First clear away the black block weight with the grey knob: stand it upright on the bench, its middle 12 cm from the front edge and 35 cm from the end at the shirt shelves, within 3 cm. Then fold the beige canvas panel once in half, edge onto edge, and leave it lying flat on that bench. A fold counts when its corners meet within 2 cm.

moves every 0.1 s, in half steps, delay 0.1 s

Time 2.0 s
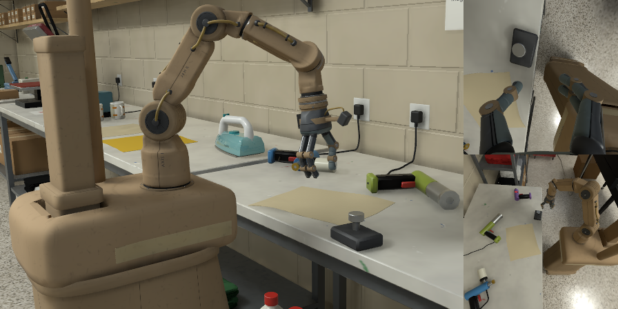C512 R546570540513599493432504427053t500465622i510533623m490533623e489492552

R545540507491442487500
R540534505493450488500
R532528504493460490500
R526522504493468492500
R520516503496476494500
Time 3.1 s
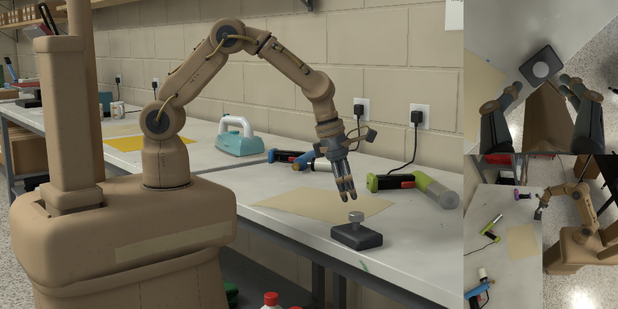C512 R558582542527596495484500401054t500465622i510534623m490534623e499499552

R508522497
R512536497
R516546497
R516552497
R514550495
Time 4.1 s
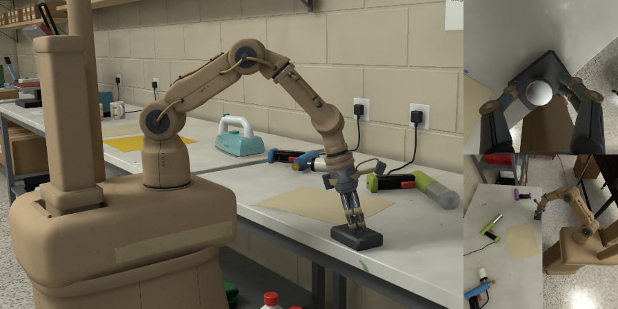C512 R563599541527596495484500401054t500465622i510534623m490534623e508510550

Rt500503500i500497500m500497500
Rt500505500i500495500m500495500
hold
Rt500505500i500495500m500495500
Rt500505500i500495500m500495500
Rt500505500i500495500m500495500
Rt500505500i500495500m500495500
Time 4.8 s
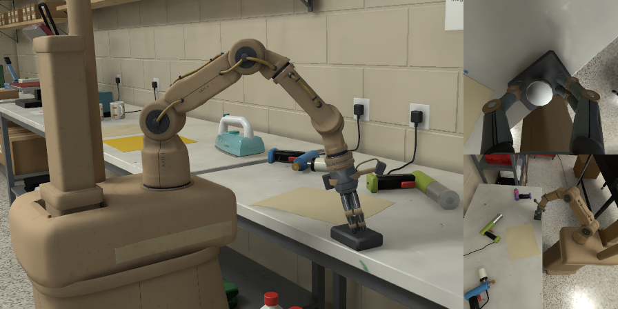C512 R563599541527596495484500401042t500471622i510528623m490528623e508510550

Rt500505500i500495500m500495500
Rt500505500i500495500m500495500
Rt500505500i500495500m500495500
Rt500505500i500495500m500495500
Rt500500499i500495500m500495500
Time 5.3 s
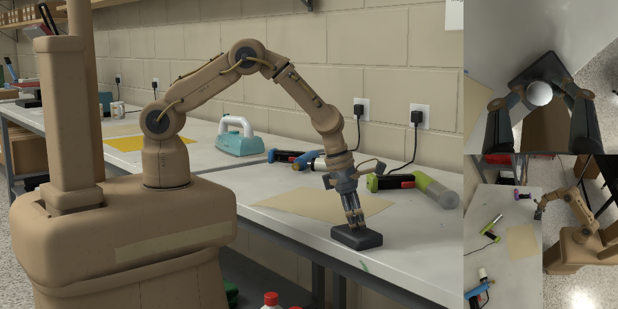C512 R563599541527596495484500401028t500478622i510521623m490521623e508510550

Rt500499499i500495500m500495500
Ri500495500m500495500
Ri500495500m500495500
Ri500495500m500495500
Rt500499500i500495500m500495500
Ri500501500m500495500
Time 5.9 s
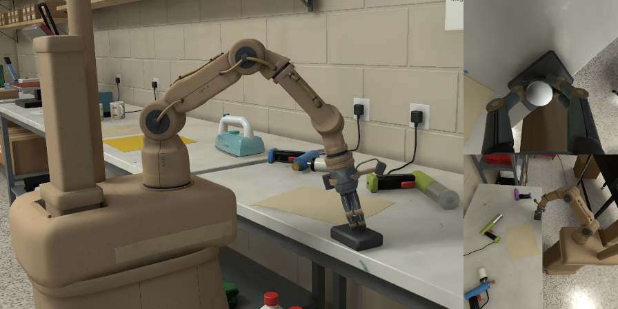C512 R563599540527596495484500401021t500477622i510513623m490512623e508510550

Rm500495500
Rt500511497i500491496m500492496
Rt500522492i500482492m500485492
Rt500526488i500478490m500480489
Rt500519492i500484493m500484492
Rt500519493
Rt500518493m500483492
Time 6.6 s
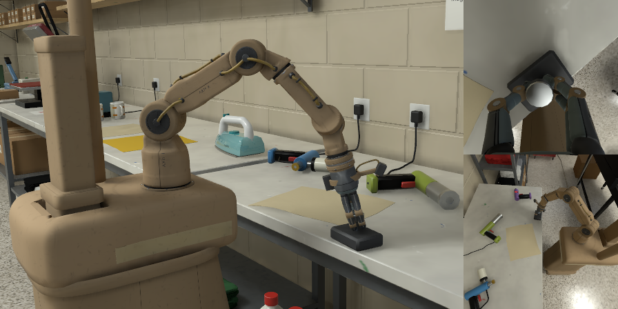C512 R563599540527596495483500401014t500481621i510510622m490509622e508510550

Ri500485494
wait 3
R502494500
hold
Rt500520491i500484492
Rt500523490i500482491m500481491
Rt500526487i500480489m500479489
Rt500527486i500479488m500477488
R500486500
R500474500i500479489
R502454500
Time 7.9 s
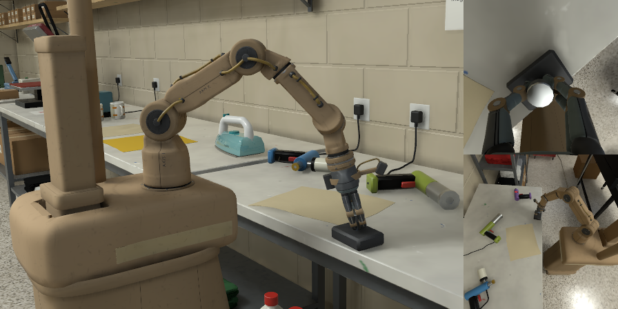C512 R564599540526596495483499401013t500482621i510509622m490509622e508510550

R506434500
R524422496
R556434492500500498500t500524488i500478488m500477487
R577466486500500496500
R585500486499500490500
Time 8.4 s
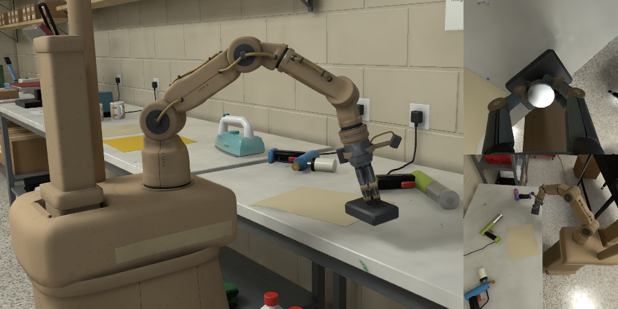C512 R573584539527596495483500401012t500483620i510510623m490509623e507509550

R569518487499500488500
R544524493499500490500
R522528496
R512530497
R508526497
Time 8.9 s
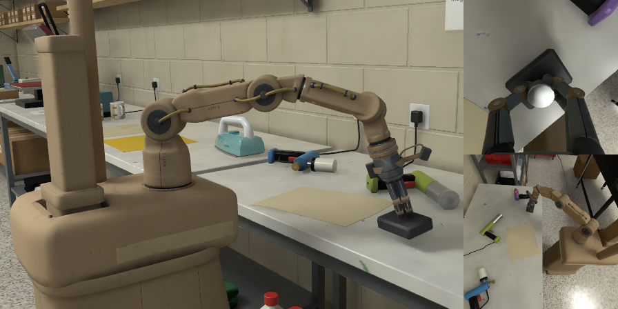C512 R587593537532594495483500401012t500483620i510509622m490509623e516529549

R504522500
R500512500t500525488m500478488
R498498500500500498500
hold
hold
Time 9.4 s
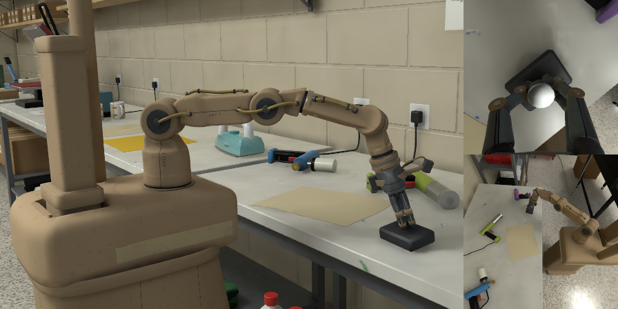C512 R588598536533594494483500401011t500484620i510509622m490509622e517536548

R500502500t500519492i500484492m500483492
Rt500507498i500494498m500494498
Rt500499500i500501500m500501500
Ri500501500m500501500
Rt500500499i500502499m500502500
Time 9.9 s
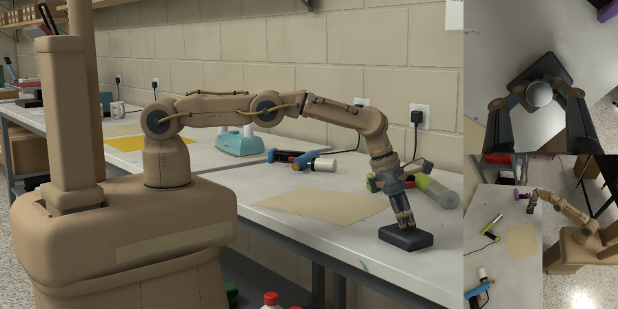C512 R589599536533594494483500401016t500480621i510511623m490510623e517537548

Rt500501499i500501499m500502500
Rt500497499i500506499m500507500
Rt500488500i500517499m500517500
Rt500480500i500526499m500521500
Rt500481501i500521500
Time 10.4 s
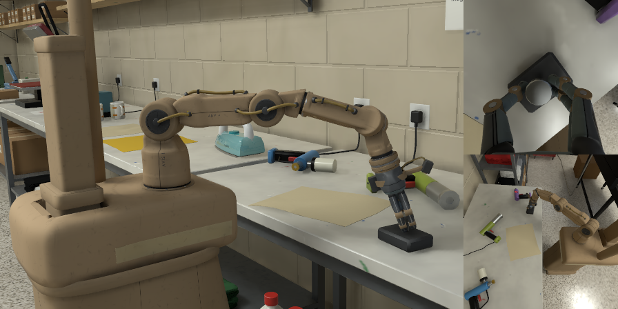C512 R588598536534594494483500401028t500475621i510517623m490517623e517537548

Rt500492501i500510500m500510500
Rt500501500i500501500
R500498500t500505500
R498492500t500505500
R494482502
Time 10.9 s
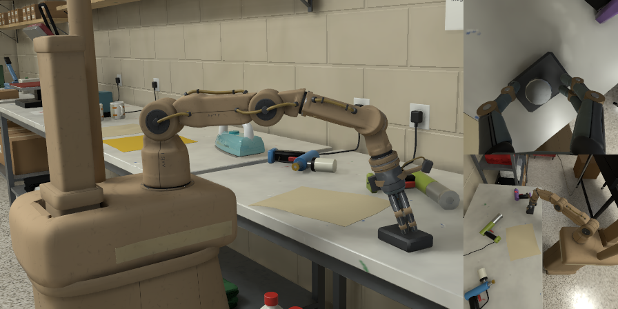C512 R588598536534594494483500401058t500462622i510535623m490534623e517537548

R486464503
R482448503
R480442503
R480446503
R486468503
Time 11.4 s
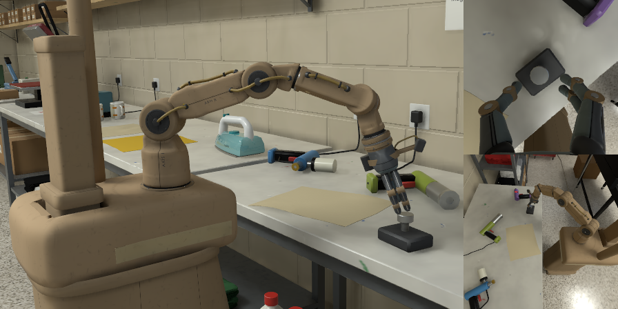C512 R585587537534594494483500401055t500464622i510535623m490534623e514522549

R496490500
hold
hold
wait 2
R500502500
R500504500
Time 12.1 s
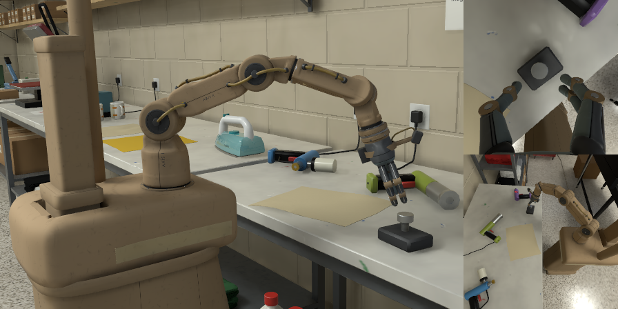C512 R583583537534594494483500401055t500464622i510535623m490534623e513518549

hold
hold
hold
R499500512500496500500t500495500i500505500m500506500
R496498526500492498500t500489500i500511500m500512500
R494494551502484496500t500484500i500516500m500517500
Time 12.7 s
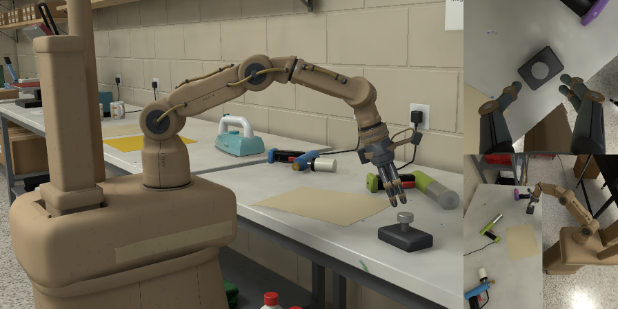C512 R583584538534594495485500401056t500464622i510535623m490535623e512518550

R491492571504476494500t500484500i500518500m500519500
R488494587503472492500t500482500i500519500m500519500
R485494597503470492500t500488501i500511501
R485494599504468494500i500508500
R487498599504468494500t500496500
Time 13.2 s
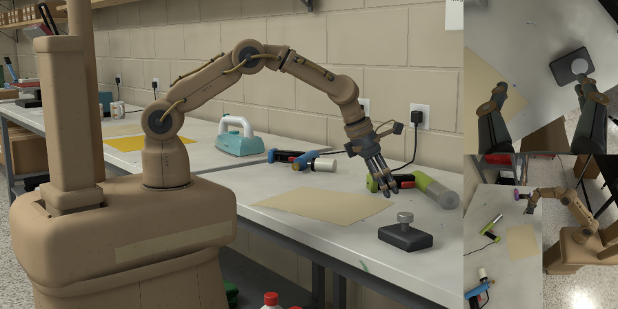C512 R580582559540592504507502400106t500440623i510560623m490561623e508509557

R487500599505468492500t500498499
R487502599505468492500
R487504599503468492500
R487506599504468494500
R487510599506468494500
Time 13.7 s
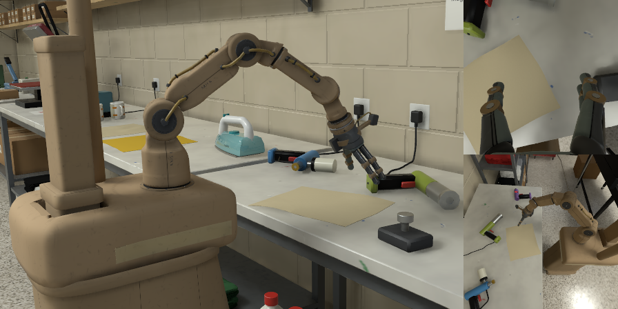C512 R576582587543588519536502407106t500437622i510563623m490563623e505507567

R487512599505468492500
R489514599505468492500
R489516597505468492500
R488516589506470494500
R492514579504474494500
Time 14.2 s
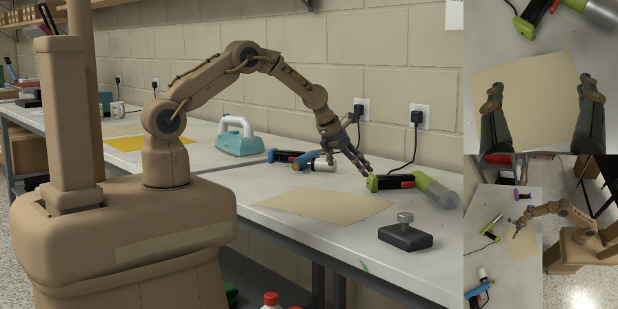C512 R572586615542584534562501422106t500437622i510563623m490562623e506512577

R494510557504480496500
R496506534504488498500
R501502516
hold
hold
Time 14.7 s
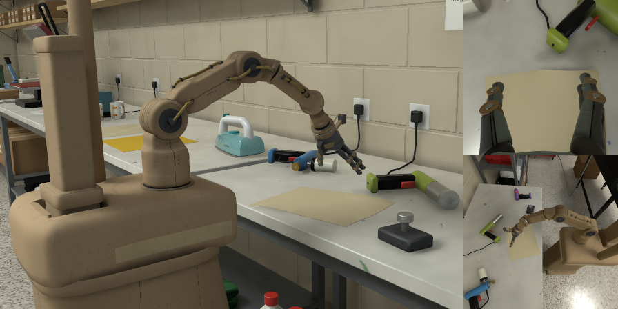C512 R570588629539582542573500432106t500437622i510563623m490562623e507517582

hold
R500500498500498500500
hold
Rt500495498i500505498m500506498
R502500498t500484491i500516491m500516491
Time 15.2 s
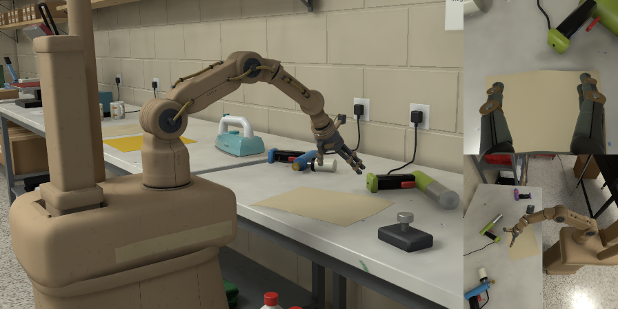C512 R570588629538582542574500433106t500437622i510563623m490562623e507517582

Rt500475483i500525483m500525483
Rt500475480i500526480m500525480
Rt500483484m500518484
hold
hold
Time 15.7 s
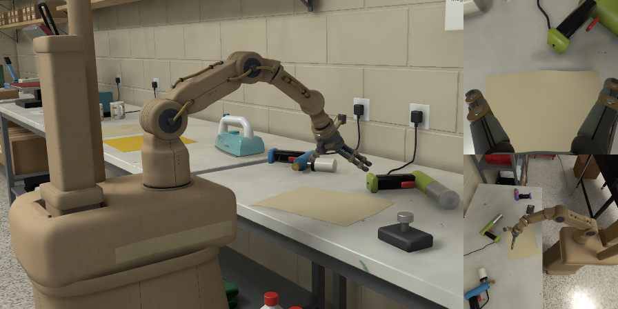C512 R570588629538582542574500433106t500410603i510590605m490590605e507517582

hold
R504512502
R508526505500500498500
R515540511498500496500
R517554515
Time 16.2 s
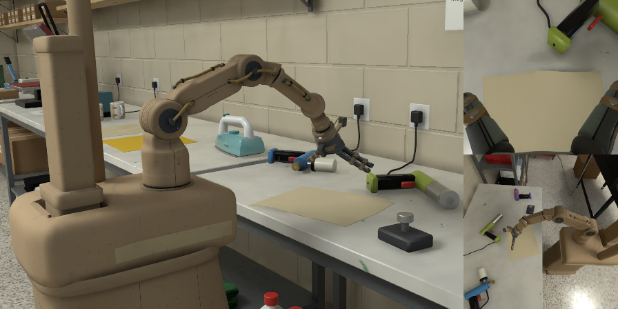C512 R571591629539582542574500433106t500407600i510593601m490593601e507520583

R517560517498498496500
R517558515
R513546509
R506532504500500498500
R504524502
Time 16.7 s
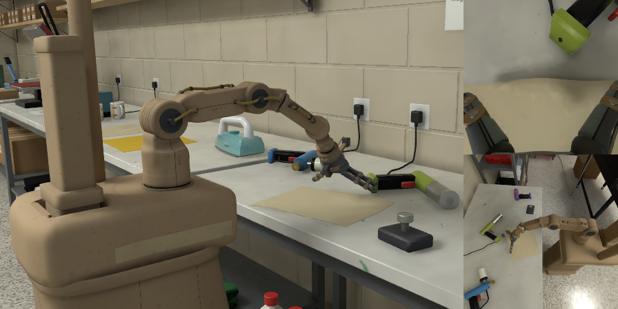C512 R575606634540582541575497433106t500407599i510593601m490593601e510536586

R502520500
R502518500
R502516500
R502510498
hold
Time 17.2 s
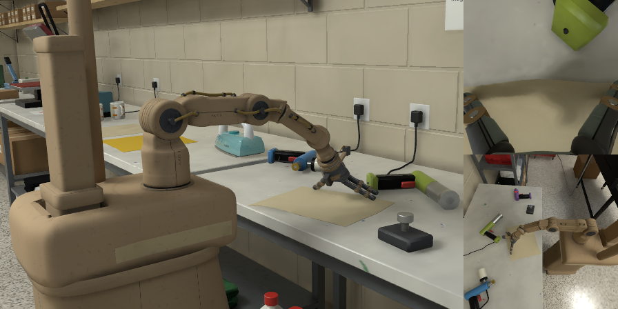C512 R575611634541582541575496433106t500406599i510593601m490593601e511542587

hold
R498504494496502502500
R493504488492506505500
R489504485492508507500
R487504483491508509500
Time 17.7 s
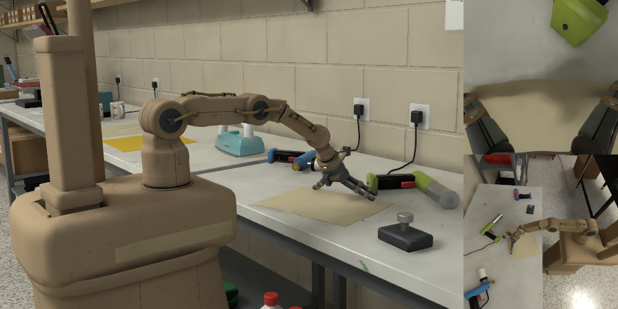C512 R575611633540583538573497432106t500406599i510593601m490593601e510542587

R487504481489508509500
R487504481489510511500
R484506479489512513500
R482504477487512513500
R482504475487512513500
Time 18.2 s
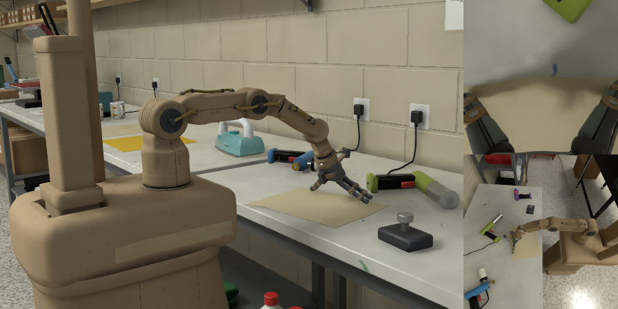C512 R571612629535589529568497426106t500406599i510593601m490594601e510539588

R484506477489512513500
R484506477489510513500t500501501
R482504479489510513500
R485504481491510513500t500501501
R487504481491510511500
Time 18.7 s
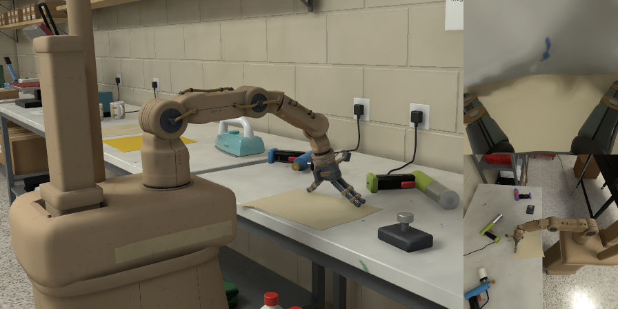C512 R566612623525596515559498419106t500406599i510593601m490594601e510538588

R489504483493508511500
R491504487495506508500
R493504490496504504500
hold
hold
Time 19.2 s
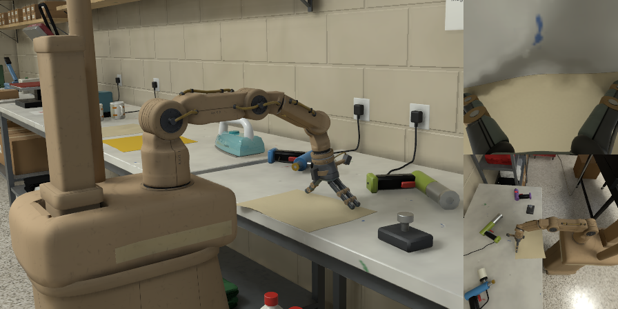C512 R563612619518598509553498415106t500406599i510593601m490594601e510539588

Rt500501502
R502502498
R502494498
R502488496
R504484500500496498500
R506484502500492498500t500498498
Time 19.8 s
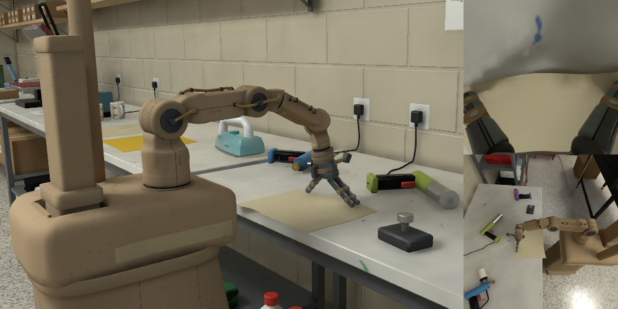C512 R563611619518598509554498416106t500409602i510593601m490593601e510537588

R506490502502492496500
R506500502502492496500t500498497
R504510502502496498500
R502516500t500498498
R502516498
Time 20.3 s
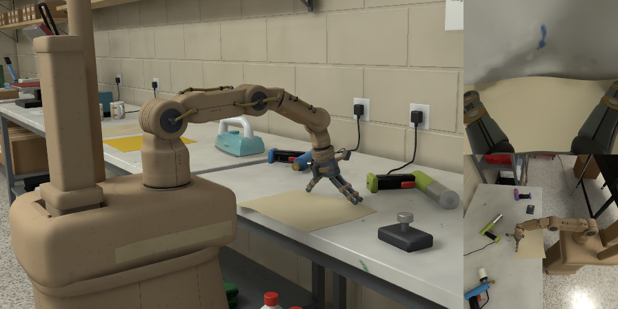C512 R564611620520597511559498419106t500411604i510593601m490593601e510537588

R502514498
R502510498t500498497
Rt500499499
hold
hold
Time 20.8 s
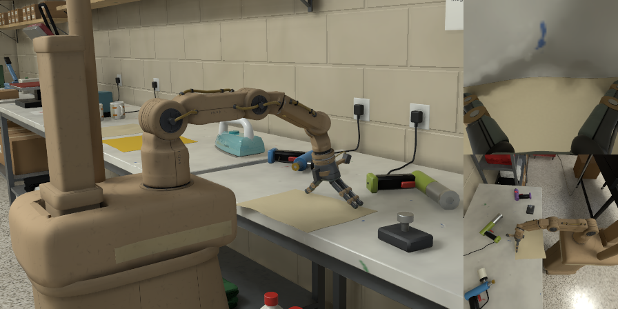C512 R564612620520597512558498419106t500406599i510593601m490593601e510539588

Rt500501501i500499501m500499501
R502502498t500504505i500496504m500496504
R500500498t500509510i500492508m500492508
R500500498t500516515i500488511m500487512
R500500498t500522518i500484513m500484514
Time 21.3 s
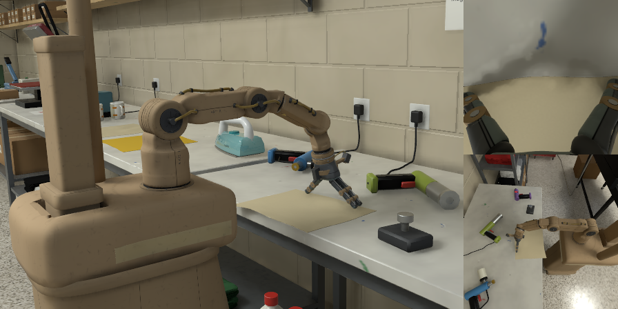C512 R564612620520597512558498419106t500408601i510589605m490591603e510538588

R502502498t500522516i500485510m500483513
R502506498t500522515i500487508m500484512
R502508498t500521513i500489507m500485510
Rt500525512i500485506m500481510
R502512498t500526512i500483506m500478510
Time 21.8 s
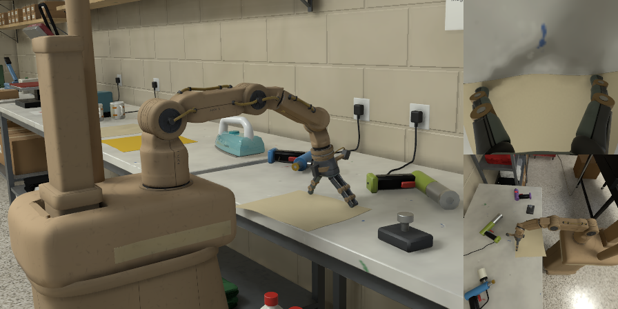C512 R563609620520597513559498419106t500419611i510575617m490581612e510536587

R502512498t500519510i500489504m500483508
R502514498t500513507i500496501m500488505
R502514500t500506504i500503499m500495503
R502514500t500502502i500506498m500497502
R502512498t500496498i500511494m500502499
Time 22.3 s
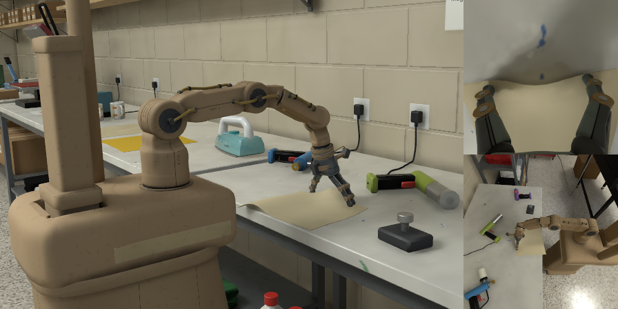C512 R563609620520597513559499419106t500426616i510565620m490574616e510535587

R502510498t500496497i500510494m500502498
Rm500503498
Rt500499499
hold
Rt500502501i500499501m500498501
Rt500507505i500495503m500494504
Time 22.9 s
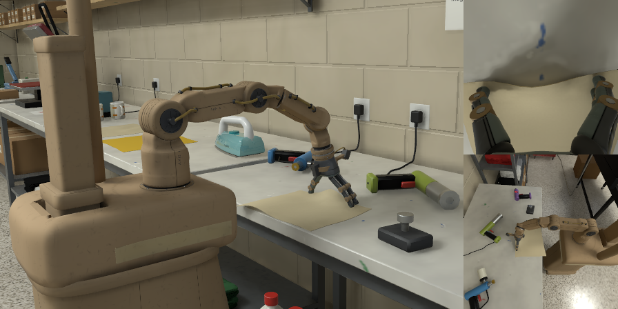C512 R563609620520597512559498419106t500420612i510576614m490578613e510535587

R500504498498500500500t500516509i500488506m500487507
R500502498t500526512i500480509m500479510
Rt500532512i500477508m500475510
R500506498498500502500t500536512i500475508m500471511
R502508496496500502500t500527509i500485505m500478508
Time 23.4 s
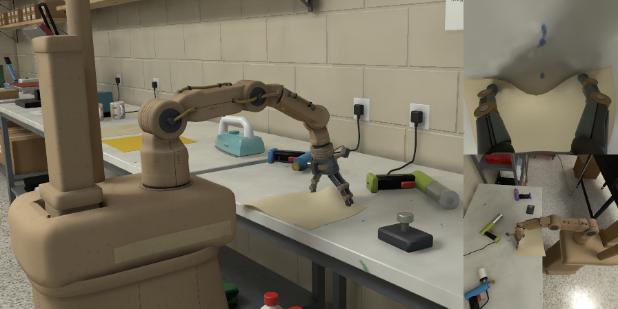C512 R563608620520597512559498419106t500431618i510559622m490569618e510534587

Rt500523507i500490504m500479508
R502514498t500511504i500501501m500489504
Rt500501501i500510498m500497502
R502516498496500500500t500491498i500519495m500505499
R502514498t500493498i500514496m500503499
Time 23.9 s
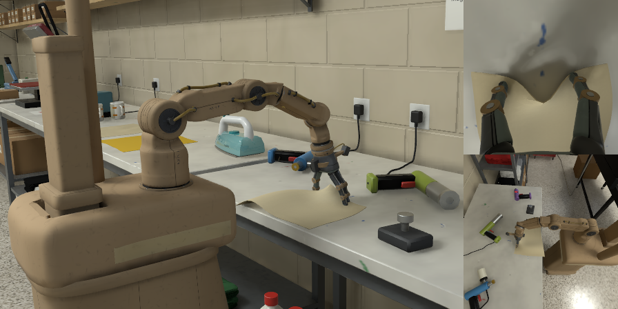C512 R563607620518598512559499419096t500444624i510550627m490559624e510534587

R500512498496500500500t500494498i500509497m500502499
R500510498496500502500t500501499i500500499m500497500
Rt500508503i500495502m500494503
R500506498496500500500t500518505i500488503m500486504
Rt500532506i500478504m500475506
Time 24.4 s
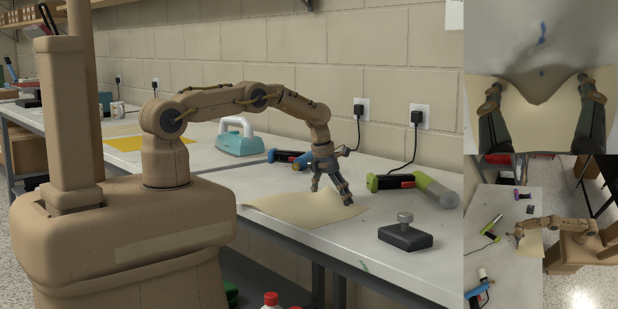C512 R562607619517598510559498419106t500436621i510558624m490563623e510535587

R500508496498500498500t500540504i500473503m500469505
Rt500536502i500478501m500473503
Rt500529498i500485499m500478500
Rt500520496i500490498m500481498
R502516500t500519492i500484493m500474493
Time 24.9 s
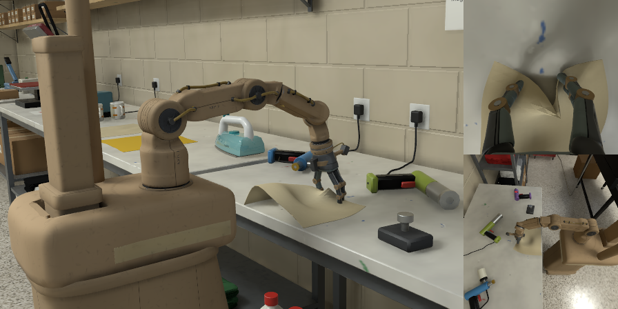C512 R562606619518598510559497419048t500473626i510530627m490540627e509533587

Rt500518490i500484493m500473493
Rt500527483i500472487m500460487
Rt500522488i500477491m500470490
R500504500t500516492m500478493
Rt500505500i500494500m500489498
